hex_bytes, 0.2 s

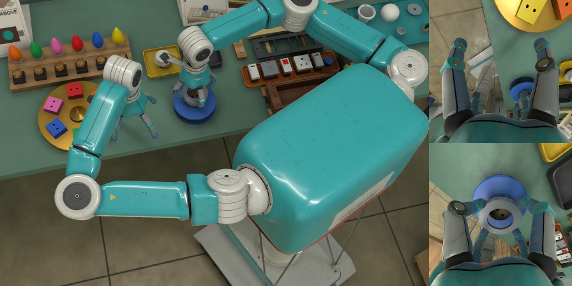R 5 1244 769, 1 100 0, 93 -1 36, 66, tips 0 -39 122, 39 0 122, 0 40 122, -40 0 122. L -151 1199 652, 3 100 0, -77 2 64, 126, tips 0 73 123, 73 0 123, 0 -73 123, -73 0 123. Base. Camera 1331, 4 90 44, 100 -5 0

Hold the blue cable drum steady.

80080080080080080098A8008008008008008008008008008008008007C47FA7ED7EB836837000800800800800800800800800800800800800800800800
